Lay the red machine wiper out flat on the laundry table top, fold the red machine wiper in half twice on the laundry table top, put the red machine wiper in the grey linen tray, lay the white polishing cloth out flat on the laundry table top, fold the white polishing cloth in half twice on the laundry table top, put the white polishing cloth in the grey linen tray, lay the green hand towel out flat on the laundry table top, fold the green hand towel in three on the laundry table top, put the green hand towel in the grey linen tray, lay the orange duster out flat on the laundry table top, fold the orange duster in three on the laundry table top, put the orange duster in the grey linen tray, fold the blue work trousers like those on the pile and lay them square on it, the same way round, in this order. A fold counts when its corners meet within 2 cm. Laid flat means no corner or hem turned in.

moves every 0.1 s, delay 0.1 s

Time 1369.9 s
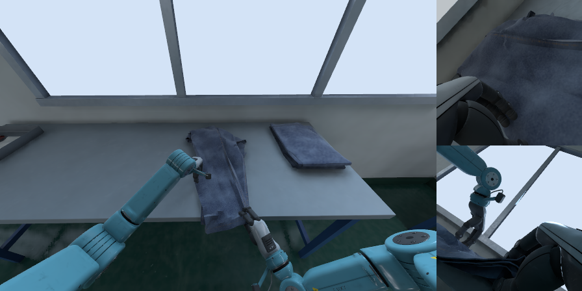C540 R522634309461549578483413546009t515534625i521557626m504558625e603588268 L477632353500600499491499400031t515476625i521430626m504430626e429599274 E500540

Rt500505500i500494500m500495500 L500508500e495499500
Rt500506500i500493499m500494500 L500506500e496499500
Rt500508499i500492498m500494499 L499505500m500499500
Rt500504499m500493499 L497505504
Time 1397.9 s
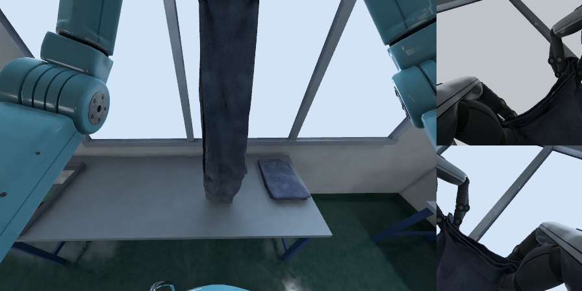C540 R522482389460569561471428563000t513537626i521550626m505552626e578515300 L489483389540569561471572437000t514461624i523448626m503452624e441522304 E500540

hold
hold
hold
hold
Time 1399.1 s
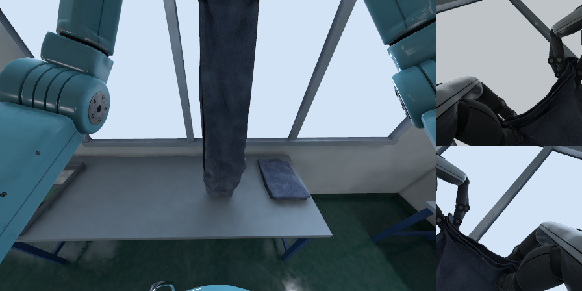C540 R522482389460569561471428563000t513537626i521550626m505552626e578515300 L489482389540569561471572437000t514461624i523448626m503452624e441522304 E500540

hold
hold
hold
hold
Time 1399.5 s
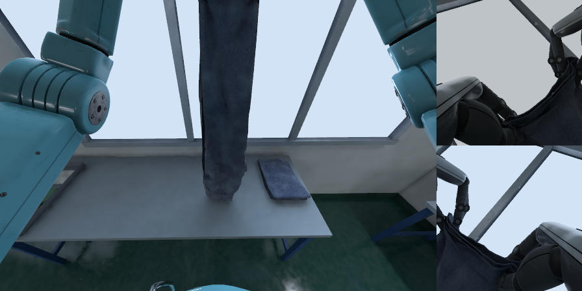C540 R522482389460569561471428563000t513537626i521550626m505552626e578515300 L489482389540569561471572437000t514461624i523448626m503452624e441522304 E500540

hold
hold
hold
hold
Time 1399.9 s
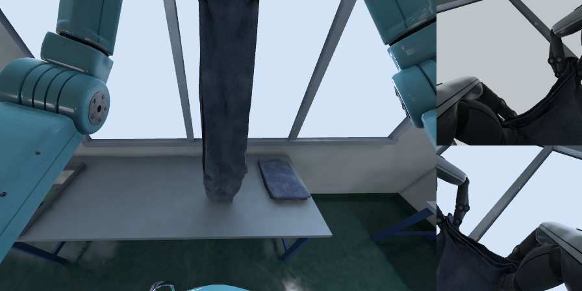C540 R522482389460569561471428563000t513537626i521550626m505552626e578515300 L489482389540569561471572437000t514461624i523448626m503452624e441522304 E500540

hold
hold
hold
hold
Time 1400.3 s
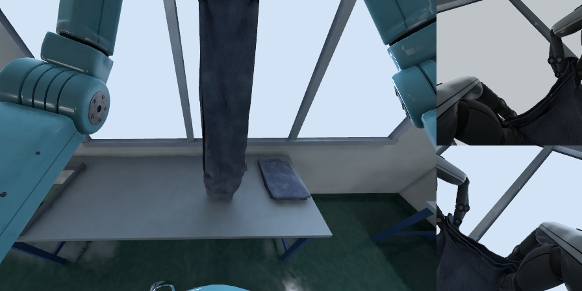C540 R522482389460569561471428563000t513537626i521550626m505552626e578515300 L489482389540569561471572437000t514461624i523448626m503452624e441522304 E500540

hold
hold
hold
hold
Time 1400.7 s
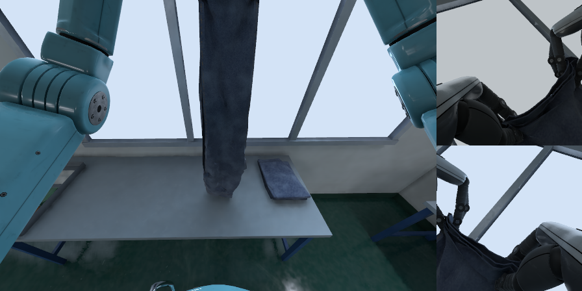C540 R522482389460569561471428563000t513537626i521550626m505552626e578515300 L489482389540569561471572437000t514461624i523448626m503452624e441522304 E500540

hold
hold
hold
hold
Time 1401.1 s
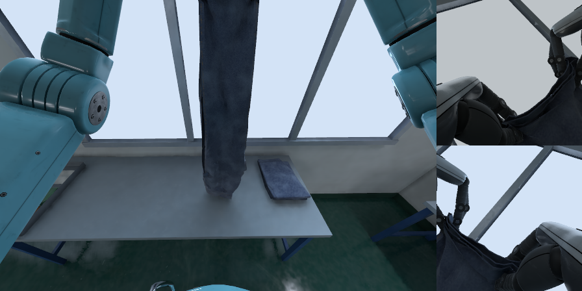C540 R522482389460569561471428563000t513537626i521550626m505552626e578515300 L489482389540569561471572437000t514461624i523448626m503452624e441522304 E500540

hold
hold
hold
hold
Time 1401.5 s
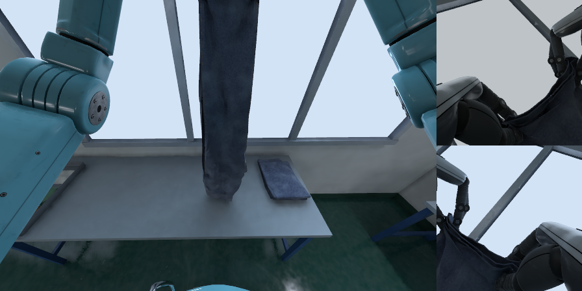C540 R522482389460569561471428563000t513537626i521550626m505552626e578515300 L489482389540569561471572437000t514461624i523448626m503452624e441522304 E500540

hold
hold
hold
hold
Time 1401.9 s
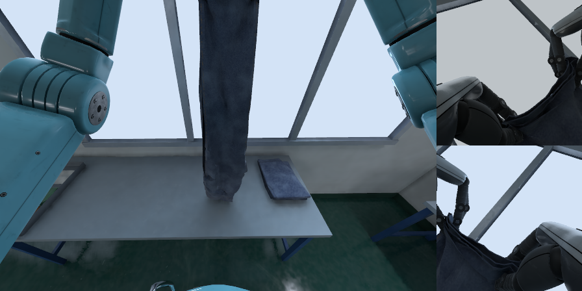C540 R522482389460569561471428563000t513537626i521550626m505552626e578515300 L489482389540569561471572437000t514461624i523448626m503452624e441522304 E500540

hold
hold
hold
hold
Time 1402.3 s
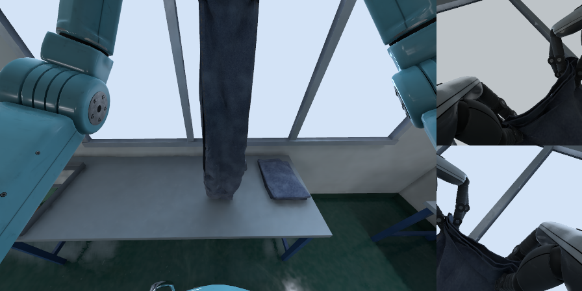C540 R522482389460569561471428563000t513537626i521550626m505552626e578515300 L489482389540569561471572437000t514461624i523448626m503452624e441522304 E500540

hold
hold
hold
hold
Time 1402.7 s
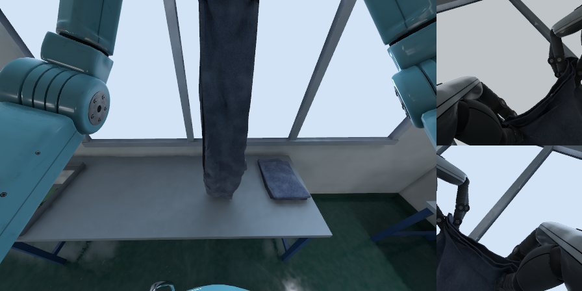C540 R522482389460569561471428563000t513537626i521550626m505552626e578515300 L489482389540569561471572437000t514461624i523448626m503452624e441522304 E500540

hold
hold
hold
hold
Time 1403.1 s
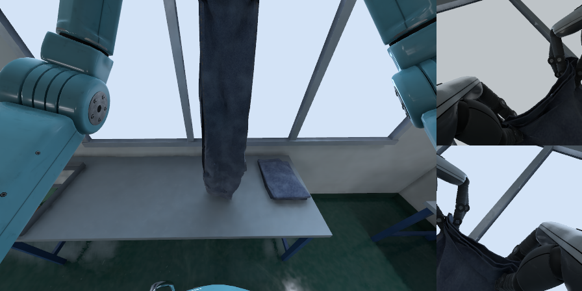C540 R522482389460569561471428563000t513537626i521550626m505552626e578515300 L489482389540569561471572437000t514461624i523448626m503452624e441522304 E500540

hold
hold
hold
hold
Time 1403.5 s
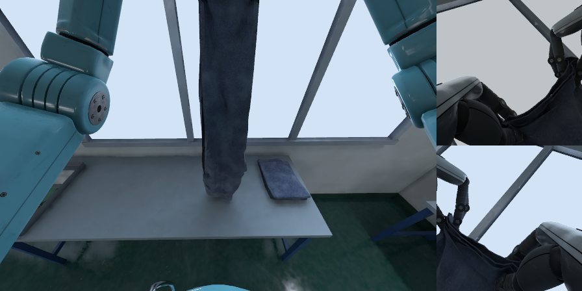C540 R522482389460569561471428563000t513537626i521550626m505552626e578515300 L489482389540569561471572437000t514461624i523448626m503452624e441522304 E500540

hold
hold
hold
hold
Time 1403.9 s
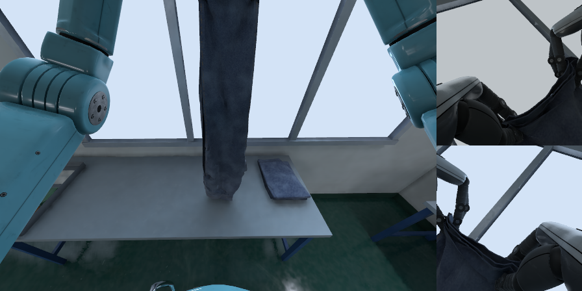C540 R522482389460569561471428563000t513537626i521550626m505552626e578515300 L489482389540569561471572437000t514461624i523448626m503452624e441522304 E500540

hold
hold
R500498497500503500500 L499498496500497500500
R499498495499505500500 L498498493500494500500
R499498490500504500500 L499498489
